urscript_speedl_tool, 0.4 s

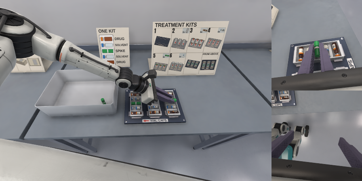R 362 167 84, 0 100 0, 98 0 -17, 128. L 168 432 284, 82 58 2, 2 0 -100, 15. Base. Head 10 52. Camera 489, 0 79 61, 100 0 0

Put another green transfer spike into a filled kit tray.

speedl(in_tool([0.000, 0.000, 0.000, 0.00, 0.00, 0.00]), a=5) # right
rq_move(0) # right
speedl(in_tool([-0.024, 0.000, 0.018, 0.00, 0.05, 0.00]), a=5) # left
rq_move(196) # left
set_base([0.000, 0.000, 0.000])
set_head([0.00, 0.00])
